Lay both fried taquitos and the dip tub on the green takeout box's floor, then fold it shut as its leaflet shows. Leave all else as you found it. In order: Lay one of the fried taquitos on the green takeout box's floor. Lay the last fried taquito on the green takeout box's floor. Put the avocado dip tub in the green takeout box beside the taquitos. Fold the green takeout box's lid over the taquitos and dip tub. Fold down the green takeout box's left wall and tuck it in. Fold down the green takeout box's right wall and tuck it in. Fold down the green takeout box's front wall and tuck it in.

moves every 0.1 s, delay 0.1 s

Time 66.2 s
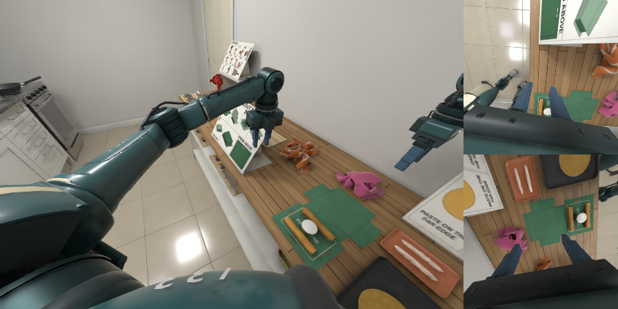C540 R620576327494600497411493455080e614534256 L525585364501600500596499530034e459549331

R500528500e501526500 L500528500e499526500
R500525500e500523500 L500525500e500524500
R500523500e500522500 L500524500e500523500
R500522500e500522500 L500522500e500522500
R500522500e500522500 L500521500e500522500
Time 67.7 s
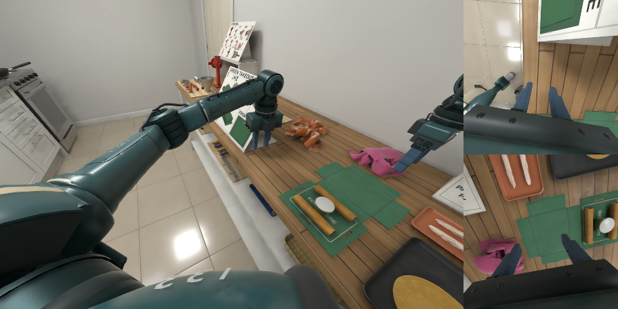C540 R621578327494600497411493455080e614536256 L524587364501600500595499530034e459551331

hold
hold
hold
hold
hold
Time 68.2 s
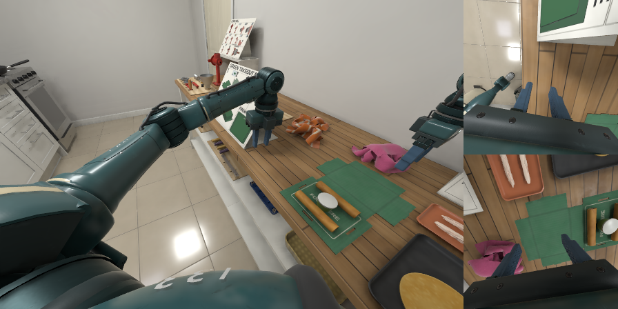C540 R620576327494600497411493455080e614534256 L525585364501600500596499530034e459549331

R510516503 L504501486498492493500
R519530505 L507500473495485487500
R519535505 L508499470492480483500
R514530504500501500500 L509498472491479482500
R508526503 L509500473489479482500
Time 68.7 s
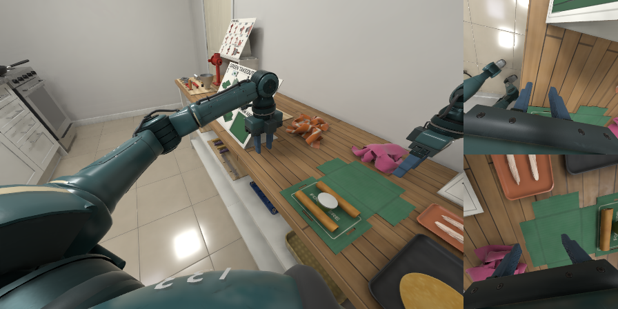C540 R627588329494600497411493455080e613540258 L527585354520598495585485551034e448558331

R504522502 L508501473487479482500
R502514500 L508501472486479483500
L508499471485481483500
L509499472483482483500e477524489
L509500473481482484500
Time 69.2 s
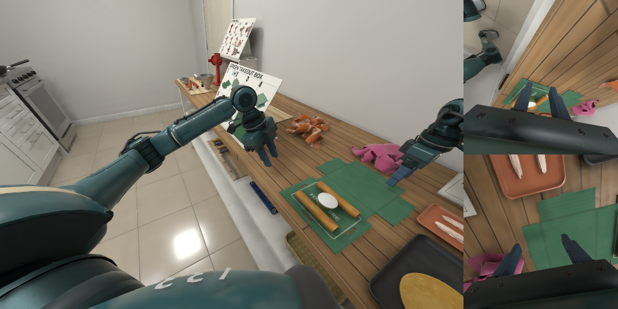C540 R629595329494600497411493456080e612543259 L531585339553584487554479582034e436571326

L508502474480483484500
L507504475481485485500
L504511479485490489500
L503515484490494493500
L502512491495497496500
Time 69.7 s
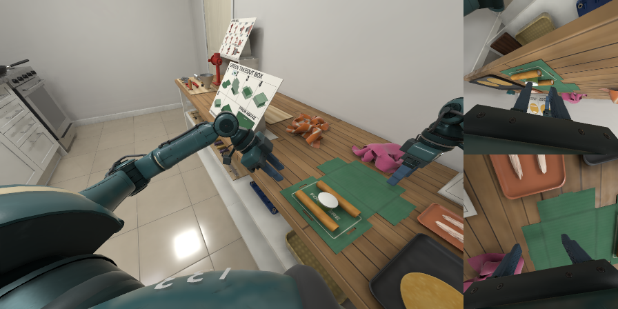C540 R629594329494600497411493456080e612542259 L534586327575564480528496596034e428582319

hold
L500500500500500500500
hold
hold
R501506501 L509512498
